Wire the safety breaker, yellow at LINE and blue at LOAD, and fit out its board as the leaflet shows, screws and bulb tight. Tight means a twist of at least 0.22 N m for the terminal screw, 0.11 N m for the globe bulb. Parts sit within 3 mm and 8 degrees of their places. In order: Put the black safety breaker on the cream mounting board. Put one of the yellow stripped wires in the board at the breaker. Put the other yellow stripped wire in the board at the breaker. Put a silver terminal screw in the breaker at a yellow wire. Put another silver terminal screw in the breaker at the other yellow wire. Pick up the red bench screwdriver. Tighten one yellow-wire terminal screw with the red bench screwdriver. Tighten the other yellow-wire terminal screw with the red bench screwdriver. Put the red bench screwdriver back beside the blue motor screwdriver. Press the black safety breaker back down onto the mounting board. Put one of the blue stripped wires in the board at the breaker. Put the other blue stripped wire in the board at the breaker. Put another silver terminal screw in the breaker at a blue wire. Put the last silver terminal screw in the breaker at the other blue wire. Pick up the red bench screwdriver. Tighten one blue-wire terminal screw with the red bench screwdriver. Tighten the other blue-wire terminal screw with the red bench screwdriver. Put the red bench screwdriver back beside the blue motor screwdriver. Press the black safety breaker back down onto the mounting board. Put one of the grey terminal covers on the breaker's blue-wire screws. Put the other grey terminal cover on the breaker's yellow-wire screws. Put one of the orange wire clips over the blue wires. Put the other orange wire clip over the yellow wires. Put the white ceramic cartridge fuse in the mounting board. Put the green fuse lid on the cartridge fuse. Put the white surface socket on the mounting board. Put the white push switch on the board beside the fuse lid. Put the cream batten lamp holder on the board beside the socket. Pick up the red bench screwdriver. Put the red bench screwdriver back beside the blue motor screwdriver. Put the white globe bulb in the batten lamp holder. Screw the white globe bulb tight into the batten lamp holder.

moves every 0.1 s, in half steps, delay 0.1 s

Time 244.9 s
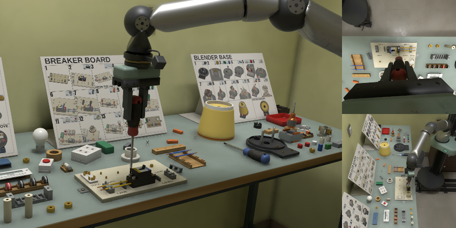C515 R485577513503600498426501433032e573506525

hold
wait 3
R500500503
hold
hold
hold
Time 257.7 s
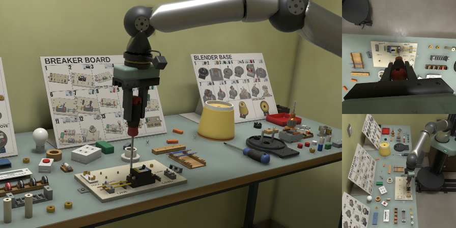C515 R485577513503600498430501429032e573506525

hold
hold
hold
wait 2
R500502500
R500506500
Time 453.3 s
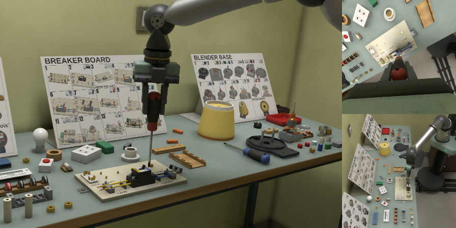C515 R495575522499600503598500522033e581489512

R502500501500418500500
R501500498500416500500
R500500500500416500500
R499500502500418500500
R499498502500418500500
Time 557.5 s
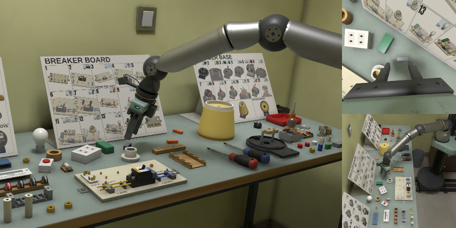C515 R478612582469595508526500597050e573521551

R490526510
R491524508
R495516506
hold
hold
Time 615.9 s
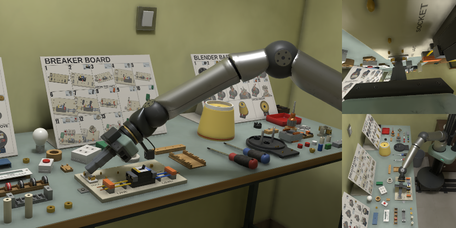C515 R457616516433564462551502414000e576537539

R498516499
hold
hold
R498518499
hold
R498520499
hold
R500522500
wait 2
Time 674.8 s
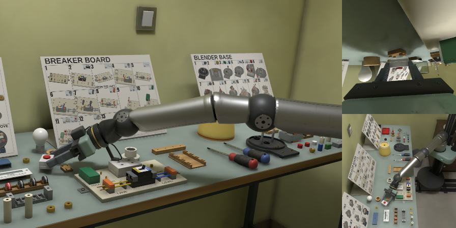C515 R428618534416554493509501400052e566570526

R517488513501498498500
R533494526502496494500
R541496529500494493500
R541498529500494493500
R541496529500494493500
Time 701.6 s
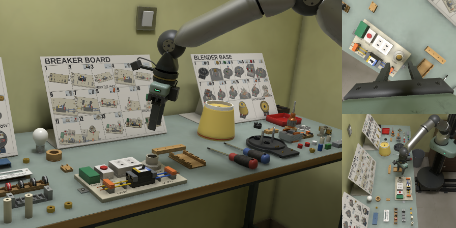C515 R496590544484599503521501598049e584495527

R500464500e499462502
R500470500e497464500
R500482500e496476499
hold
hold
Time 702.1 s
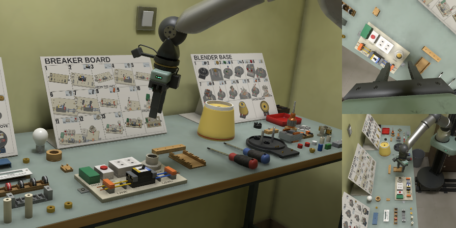C515 R496583544484599503521501598049e584486527

hold
hold
hold
R509500505503486500497
R517502508508472499500
R520502510508468499500
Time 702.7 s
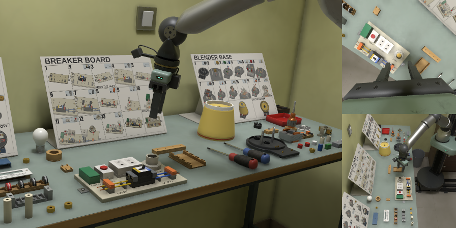C515 R497583545484599503517500599046e584485527

R517502508508468499500
R517502511508468499500
R519502512508466499500
R519502512507466500500
R518502509507468500500
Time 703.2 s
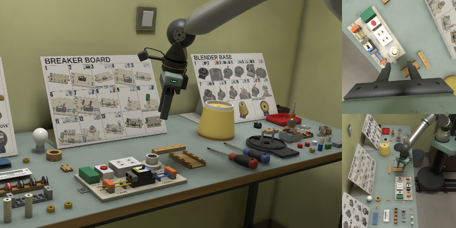C515 R502584547483598506485491599046e587481529

R518502509508468499500
R517502508508468499500
R520502507508468499500
R520500507508468499500
R518502509508468499500
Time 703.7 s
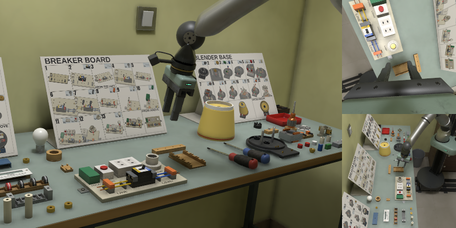C515 R508584550481598508456484588046e591477531

R517502511508468499500
R515502509507468500500
R517502508507468500500
R518502509508468499500
R520502507508466499503
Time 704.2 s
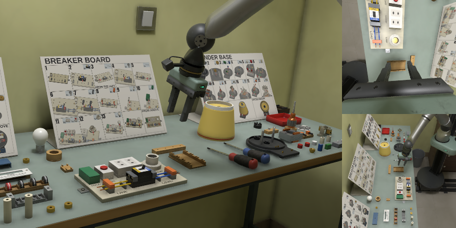C515 R513585552479597510431478569046e595474534

R523506513512468497500
R525508517517470498495
R525508517520472497500
R527508518520472497500
R527510518518472496500
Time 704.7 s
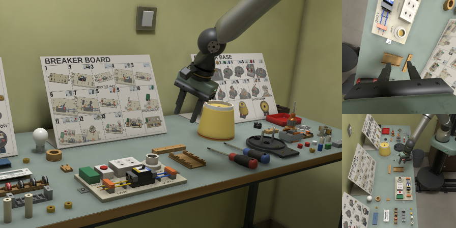C515 R519587556477596516413472542044e598471534

R527508518518472496500
R526506515520470497500
R526508515520470497500
R527508518518472496500
R525508520518472496500
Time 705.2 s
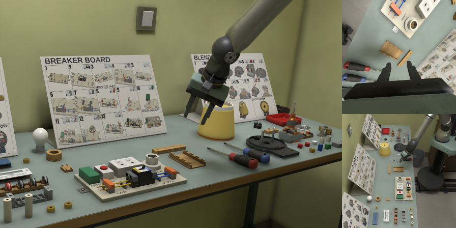C515 R527589561474593526405470511044e600468529

R525508520520472497500
R525508517520472497500
R525508517520470497500
R525510517520470497500
R526510515518472496500
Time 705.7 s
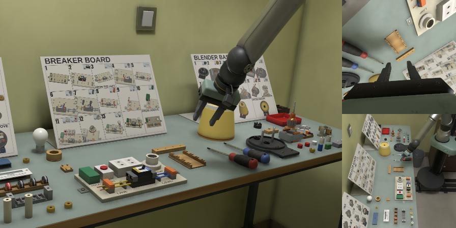C515 R533591565469589534405473482044e599468517

R525508514518474496500
R513502510511484499500e485526441
Re500500497
R501500506e505490519
Re504492518
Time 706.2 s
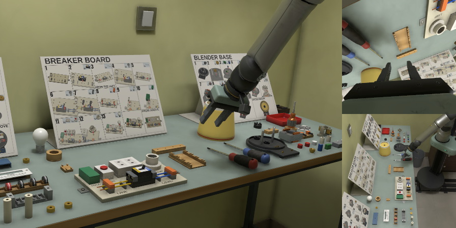C515 R539593569463585538411479459044e595474501

R501500498e505492516
Re503492515
Re503492515
Re503494512
Re503496512
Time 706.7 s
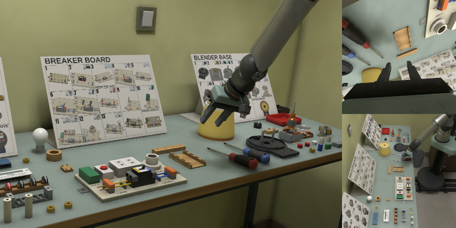C515 R539593569463585538411480459044e596472505

R506504502504498501503e496504495
R521514509518494503500e482528451
R533520513528490506495
R536520515532488507500
R538518516532488507500
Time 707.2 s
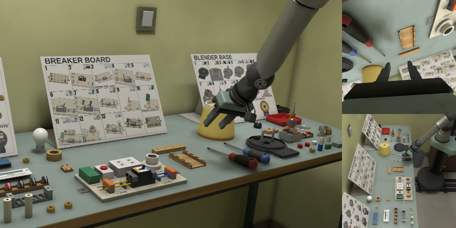C515 R543596571459579546413482453045e593477497

R535518514532488507500
R535518514532488507500
R536520512532488507500
R537522511534488508500
R534520511533488510500
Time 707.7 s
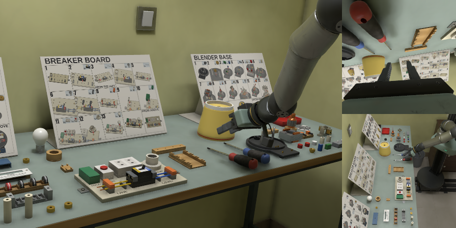C515 R553601575448559562421493440042e586504474

R532520507530490510500
R528522496527496514500
R524520488525500520500
R524520485524500521500e545616449
R525520484524500521500
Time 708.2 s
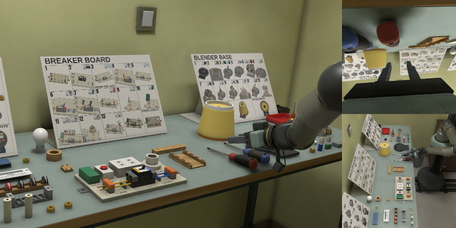C515 R561607575438533571425501434042e589541457

R525520481524500521500
R522518484521500519500
R512510494
hold
R502500501
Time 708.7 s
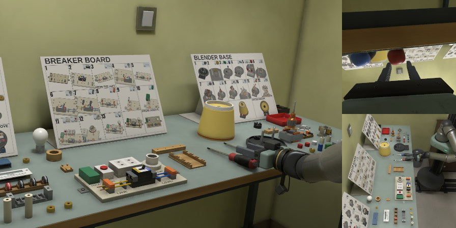C515 R567612571434509574425501434042e601564449

hold
R500502500
R500506500
R501510498
R501510498
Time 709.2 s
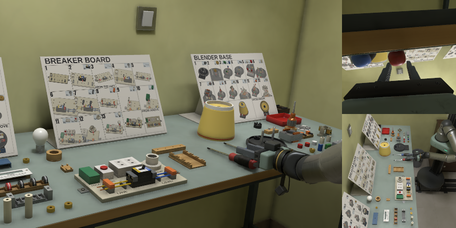C515 R567613571434510575425501434042e601564449

R500510500
R500510500
R501512498502502501500
R501512498
R502512501500500500500
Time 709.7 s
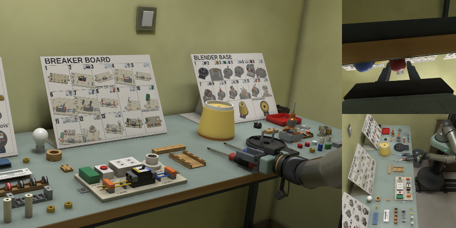C515 R567615571435509575425501434042e602566449

R502512501
R500512500
R500512497
R498512499
R500510500
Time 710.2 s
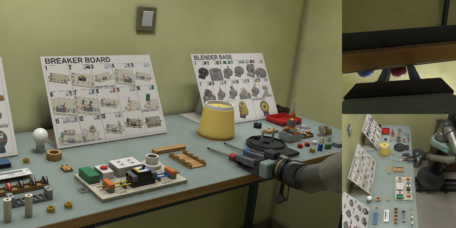C515 R567619571435509575425501434042e603569449

R502508501
R500508500
R500510500
R500510500
R502506501
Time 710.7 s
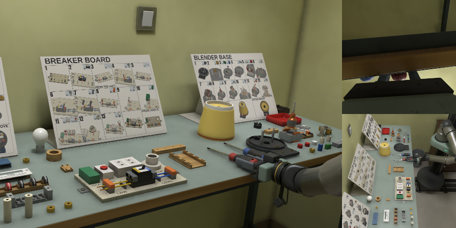C515 R567622571435509575425501434042e603571450

hold
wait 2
R498502499
R498502499500500500460
R500500500500500500460
R500500500500500500467
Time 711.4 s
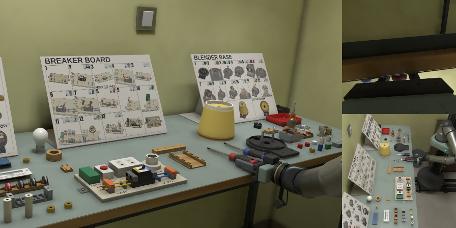C515 R567622571435509575425501434033e603571450

hold
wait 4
R498486499
R497472500
R499468502
R499468502
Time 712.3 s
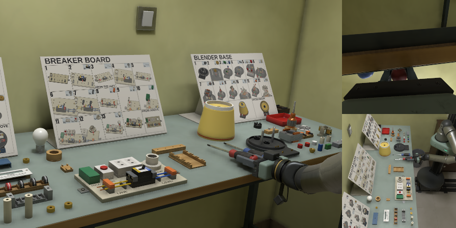C515 R567619571435509575425501434033e603569450

R500468503
R498466503
R482456504498498499500
R466448504497494498500e474450508
R461444508497492498500
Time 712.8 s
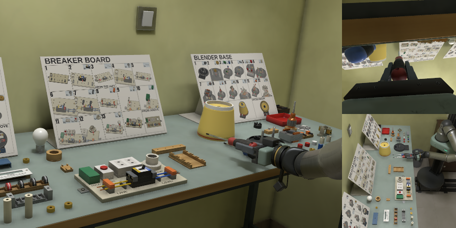C515 R565610572434510575425501434033e601562449

R461444511497492498500
R461446511495492496500
R460448509495492496500
R450450502498486499500
R438452495500478500500e473462525
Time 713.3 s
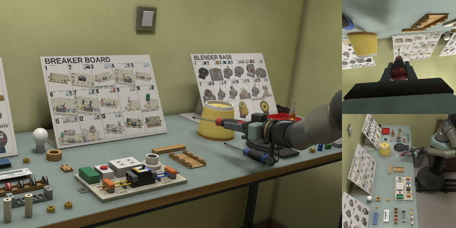C515 R553593574429516568431501427033e593547453

R430452492500474500500
R429452491502472501500
R432452490502472501500
R435456493500474500500
R436454491500474500500
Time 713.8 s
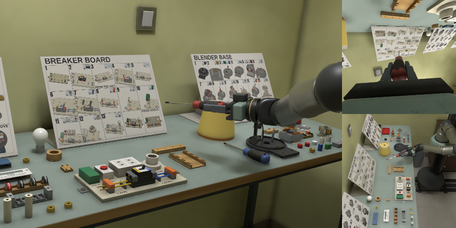C515 R536582573415516551449501414033e587538460

R436456491500474500500
R428464492500474497500
R419472493498474493500
R415474495499474492500
R415472495499474492500
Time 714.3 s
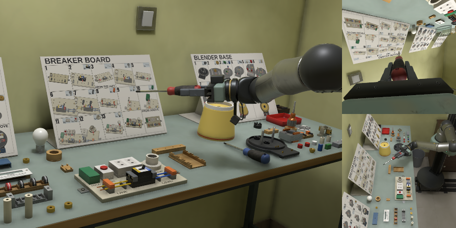C515 R514570571405520526474502403033e581531469

R414472497497474490500
R414472500497474490500
R414472497499474492500
R414472497500476490500
R418478502501482486500
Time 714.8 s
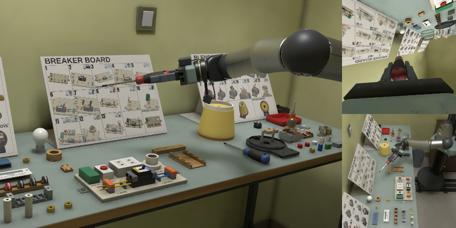C515 R490563570404529502499502400033e574525484

R421486510501488483500
R425490513500492480500
R423490514501492478500
R423490514503492480500
R424492517502492481500
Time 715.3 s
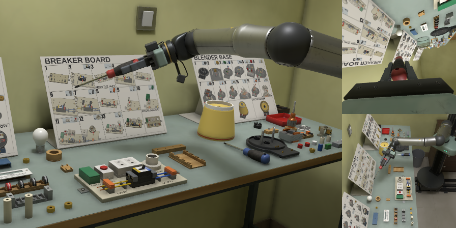C515 R468559573412547491511502401033e569523500

R422492516502492481500
R428494515501492483500
R457496510500496490500
R486498502
R498498496
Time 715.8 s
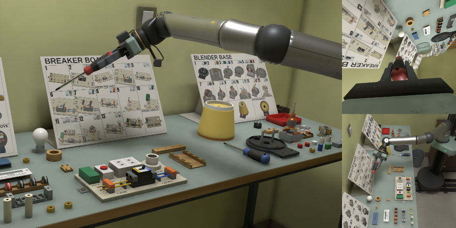C515 R452557577421559487517501401033e567526524

hold
hold
hold
R500502500
R500512500e500512500
R500528500e500528503
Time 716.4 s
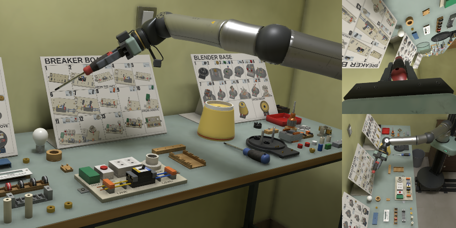C515 R452557576420559487517501401033e567526524

R500540500e500542503
R500548500e499548502
R500556500e498550499
R500554500e500548500
R500544500e500544500
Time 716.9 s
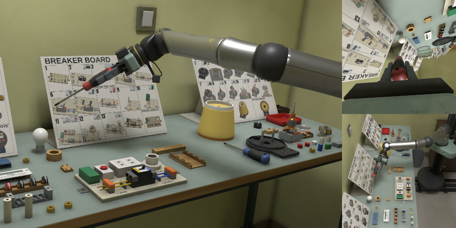C515 R452571577420559487517501401033e567537524

R500540500e499544502
R500542500e499544502
R500544500e500544500
R500544500e500544500
R500542500e500544500
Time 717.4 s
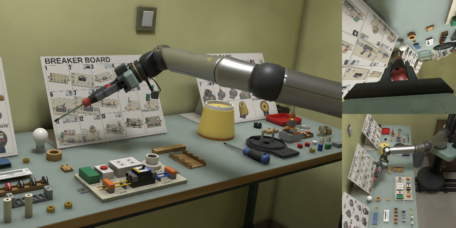C515 R452583577420559487517501401033e567550524

R500536500e502540501
R501522498e499530502
R500508500
R500500500500500500500
hold
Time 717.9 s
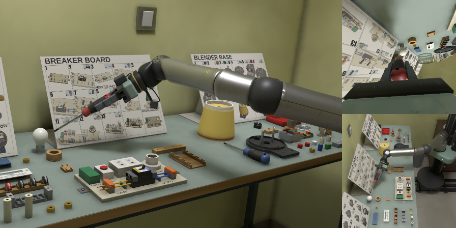C515 R452589576420559487517501401033e567559524

hold
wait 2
R498504499
R496510499
R496512499500502500500
R496510499
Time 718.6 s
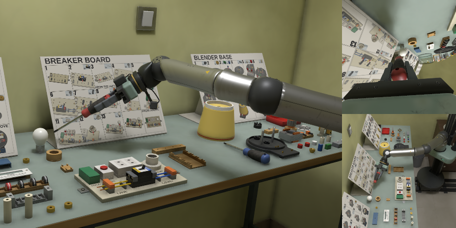C515 R452590576420559487517501401033e567559524

R497510498
R498512499
R498510499500502500500
R497510498
R496510499
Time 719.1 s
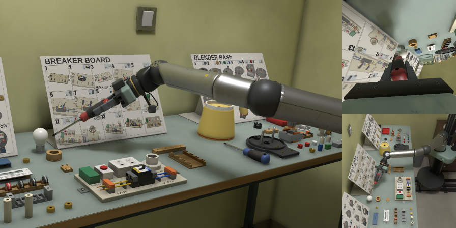C515 R451593576420559488515501401033e567561524

R496510499
R494508501
R491508498
R491508498
R491506498
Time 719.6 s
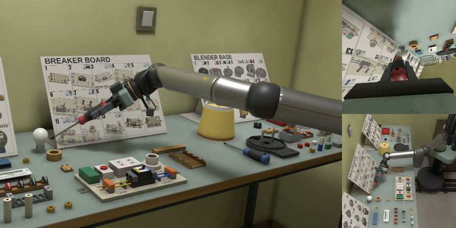C515 R450596576420559489515501401033e566562525

R491506498
R491508498
R491508498
R492506501
R491504498
